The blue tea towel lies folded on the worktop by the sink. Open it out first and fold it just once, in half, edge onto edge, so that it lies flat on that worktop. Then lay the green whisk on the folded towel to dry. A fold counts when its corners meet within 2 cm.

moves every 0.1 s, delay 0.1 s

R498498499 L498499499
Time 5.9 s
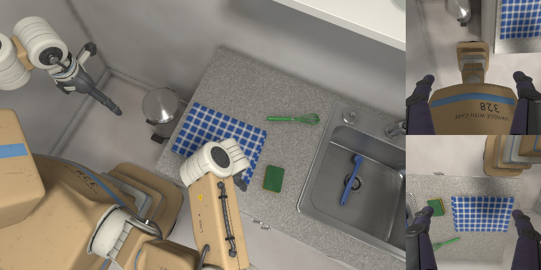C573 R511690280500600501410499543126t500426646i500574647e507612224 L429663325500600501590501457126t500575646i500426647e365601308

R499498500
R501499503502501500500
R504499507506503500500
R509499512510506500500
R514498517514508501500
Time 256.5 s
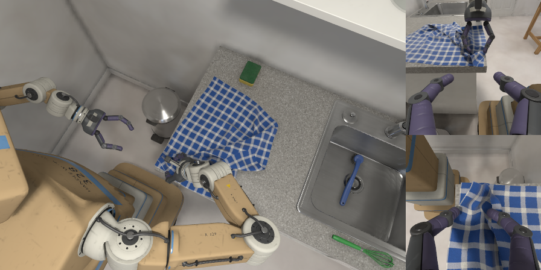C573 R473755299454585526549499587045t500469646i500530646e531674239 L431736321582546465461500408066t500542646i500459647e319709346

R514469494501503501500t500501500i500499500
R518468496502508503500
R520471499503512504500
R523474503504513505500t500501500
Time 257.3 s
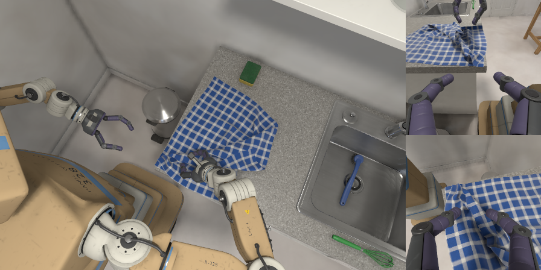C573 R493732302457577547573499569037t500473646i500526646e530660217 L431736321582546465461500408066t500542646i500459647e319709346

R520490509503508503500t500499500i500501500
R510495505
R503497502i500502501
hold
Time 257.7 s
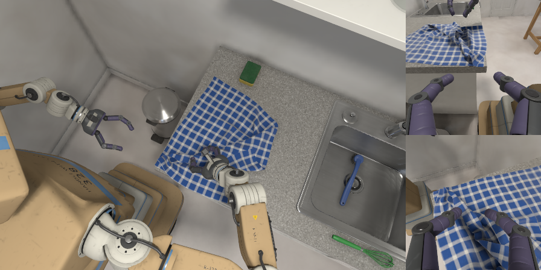C573 R499730305458575552577499564038t500472646i500527646e530660215 L431736321582546465461500408066t500542646i500459647e319709346

hold
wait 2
R504498503501504500500i500499500
R510498507503507501500
R518498513505511502500t500503500i500494499
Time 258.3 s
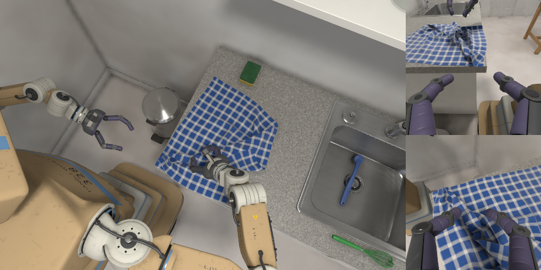C573 R500730306460574554579499561039t500472646i500527647e530660215 L431736321582546465461500408066t500542646i500459647e319709346

R523498517506513502500t500504500i500496500
R526498518506515502500t500503500i500495499
R528497518507515502500t500503500i500498500
R527497518507515502500i500496499
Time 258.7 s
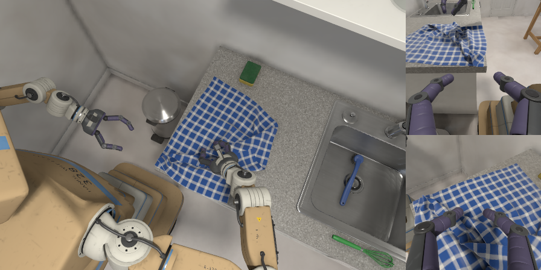C573 R511730313468568566589498545030t500476646i500523646e529660215 L431736321582546465461500408066t500542646i500459647e319709346

R526497518507515502500t500503500i500498500
R525498518507516503500i500496499
R525499517507516502500t500503501i500498501
R526499517507515502500t500502500i500497500
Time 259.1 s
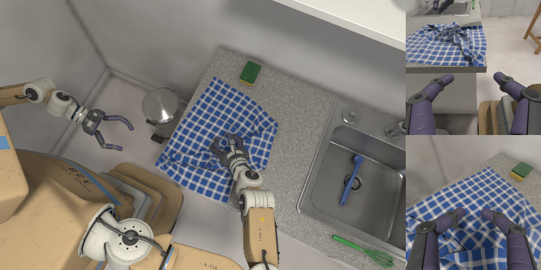C573 R522729321481560578597498524024t500479646i500519646e530662216 L431736321582546465461500408066t500542646i500459647e319709346

R525498516506515502500t500504500i500498501
R525498516504516501500t500503499i500497499
R525498516502516500500t500506498i500492497e503504514
R525498516500516500500t500501500i500499500
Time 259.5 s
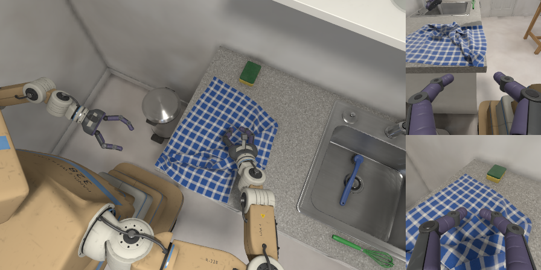C573 R534729328498555584600500503017t500483645i500517646e531664220 L431736321582546465461500408066t500542646i500459647e319709346

R526498516499517500500t500503499i500495499e502510515
R523500514499516500500t500498501i500503502e499521512
R520500512499514500500t500502499i500497499e496527509
R522499511499515499500t500502501i500498501e495529511
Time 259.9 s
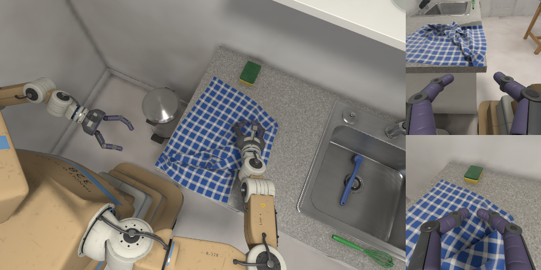C573 R544729334513555582599501483012t500485645i500513645e531668224 L431736321582546465461500408066t500542646i500459647e319709346

R525499512499516499500e494529516
R526498513499517500500t500502501i500498501e494528520
R526498512498517500500t500504501i500497501
R521499510499515500500t500504500i500496500e494520523
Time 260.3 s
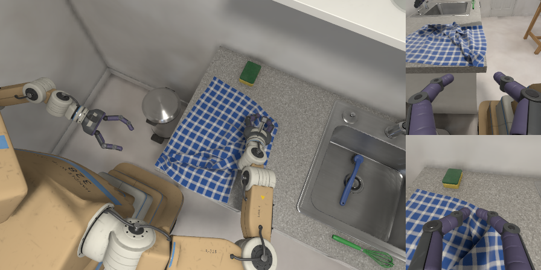C573 R556730339533557575591501460007t500488646i500511646e528682232 L431736321582546465461500408066t500542646i500459647e319709346

R517498509499512499500t500505500i500495500
R510499505499507499500t500505500i500495500e494513514
Rt500502499i500497499
R499498500500501500500t500506497i500491496
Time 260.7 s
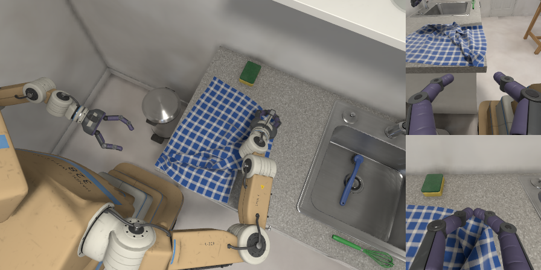C573 R563730342543558569585500447000t500492646i500507647e527686237 L431736321582546465461500408066t500542646i500459647e319709346

R498498499t500510495i500485493
Rt500512495i500483492
R498501499i500484492e497510501 L499502499e501504500
R498507500e491527502 L499508499e502514497
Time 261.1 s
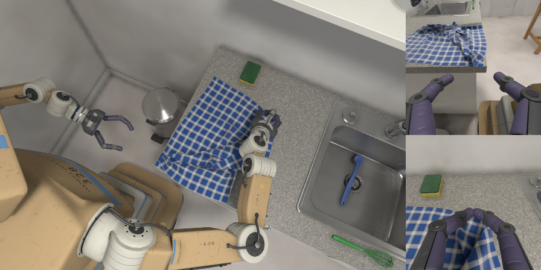C573 R563730342544558569584500447000t500494645i500505646e526686237 L431736321582546465461500408066t500542646i500459647e319709346

R497517500e486543504 L498517499e502524494
R498523499e483550505 L498523499e502529492
R499526499e480552507 L499527499e502530492
R499523499e482546508 L499523500e503528494
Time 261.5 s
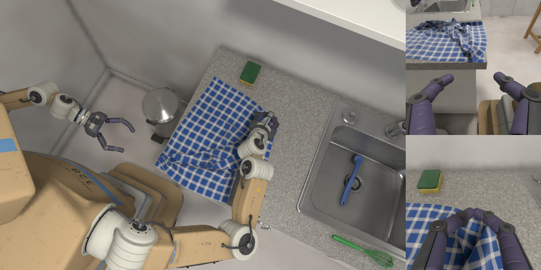C573 R563737343543558569585500447000t500494646i500505646e521701238 L431742321582546465461500408066t500542646i500459647e319717343

R499520500e483543509 L499521500e502526496
R498516500e483541511 L498517500e503524498
R498510499e481538514 L499511500e503521499
R499502499e484524513 L499503499
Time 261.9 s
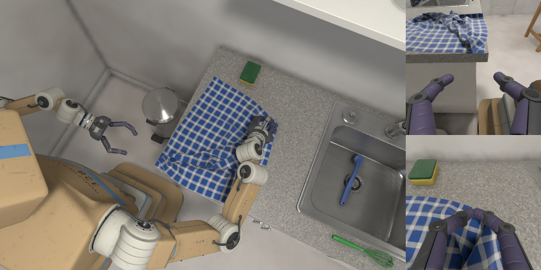C573 R563747342543558569585500447000t500494646i500505646e514720241 L431752321582546465461500408066t500542646i500459647e320728341

hold
R499498500
hold
hold
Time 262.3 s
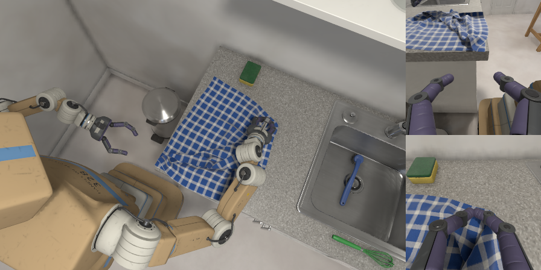C573 R563748342543558569585500447000t500494646i500505646e510726244 L431753321582546465461500408066t500542646i500459647e321731341

R500508505
R501517510
R500523509501500499500
R499523503
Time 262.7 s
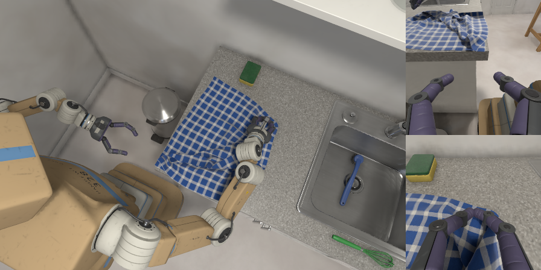C573 R564752345543558569585500447000t500494646i500505646e509726246 L431753321582546465461500408066t500542646i500459647e321731341

R499514499
R499503499
hold
hold
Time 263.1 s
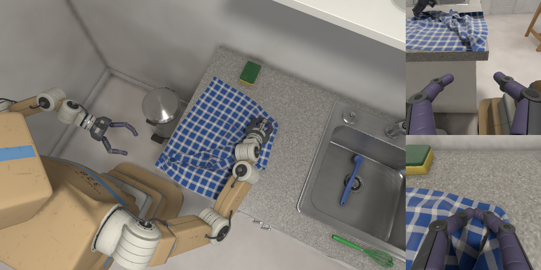C573 R564758345544558569585499447000t500494646i500505646e508728246 L431753321582546465461500408066t500542646i500459647e321731341

hold
hold
hold
R498497499
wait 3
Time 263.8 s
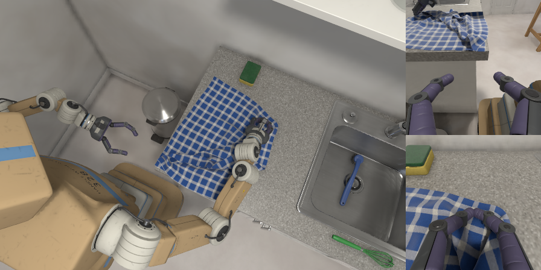C573 R564758346544557569585499447000t500494646i500505646e508728246 L431753321582546465461500408066t500542646i500459647e321731341

R499499500
R499500500
hold
R498500499
R498500499
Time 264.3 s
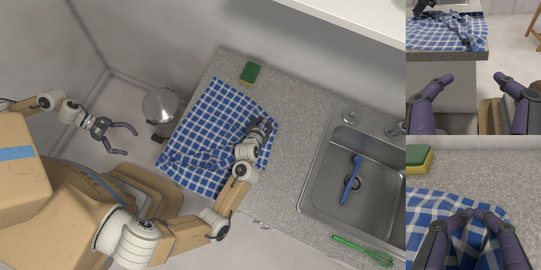C573 R564759346544557569585499447000t500494646i500505646e508728246 L431753321582546465461500408066t500542646i500459647e321731341

R499500499
R499500499
R499500499
R500501501
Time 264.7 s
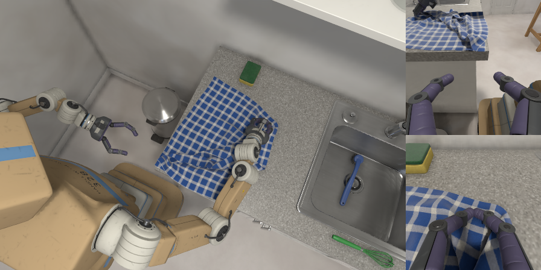C573 R564759346544557569585499447000t500494646i500505646e507728246 L431753321582546465461500408066t500542646i500459647e321731341

R502501504
R505501506t500509496i500486494
R506501507t500510496i500485493
R506501507t500510495i500484492
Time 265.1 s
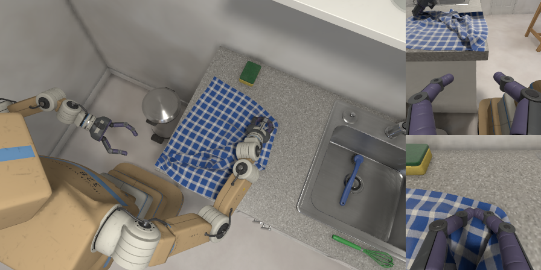C573 R566760347544557569585500447000t500494646i500506646e508728248 L431753321582546465461500408066t500542646i500459647e321731341

R506500507
R507500507
R507500507
R506500507
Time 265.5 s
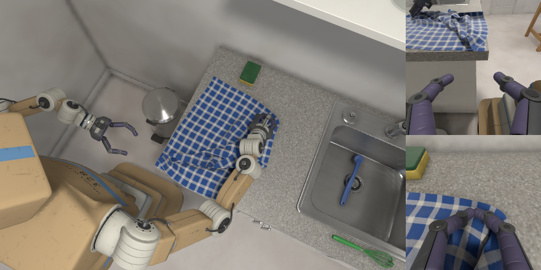C573 R568760351544557569585500447000t500495645i500506646e509726252 L431753321582546465461500408066t500542646i500459647e321731341

R506500506
R506500506
R506500507
R506500507
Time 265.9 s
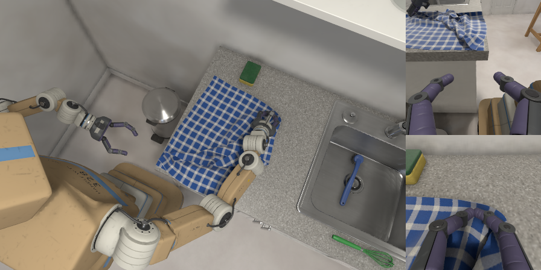C573 R572760354544557569585500447000t500495645i500506646e510723257 L431753321582546465461500408066t500542646i500459647e321731341

R506500507
R506500506
R506500506
R507500507
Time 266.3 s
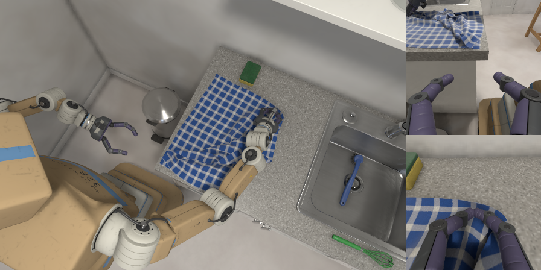C573 R574760357544557569585500447000t500495645i500506646e511721261 L431753321582546465461500408066t500542646i500459647e321731341

R506500507
R505500505
hold
hold
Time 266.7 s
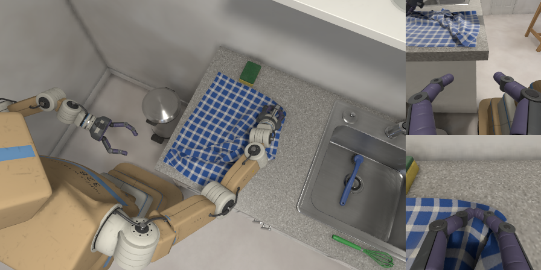C573 R577760360544557569585500447000t500495645i500506646e511717265 L431753321582546465461500408066t500542646i500459647e321731341

L499499499
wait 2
R498488498
R497478496
R496470492t500506497i500489495
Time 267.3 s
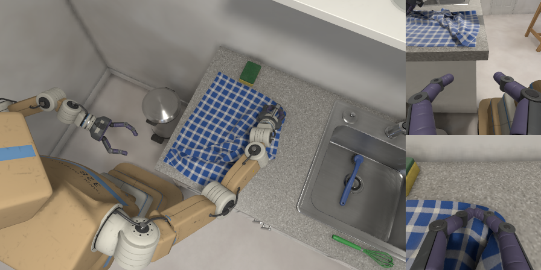C573 R577756359544557569585499447000t500495645i500506646e512717264 L431753321582546465461500408066t500542646i500459647e321731341

R492469486500501500500t500498499i500499498
R487474476500503500500t500487501i500512500
R483480466500505500500t500494500i500507500
R478485459501506500500t500485501i500517501e493519463
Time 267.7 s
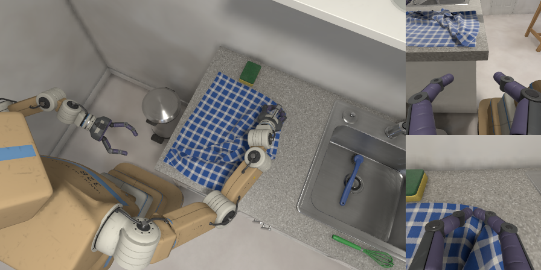C573 R572746350547557567582499443010t500486646i500512646e511723254 L431753321582546465461500408066t500542646i500459647e321731341

R476489458501505500500t500495500i500507500
R477494459500504500500t500485500i500515500
R479496460500504500500t500496500i500505500
R479498460500504500500t500489500i500512500e488510469
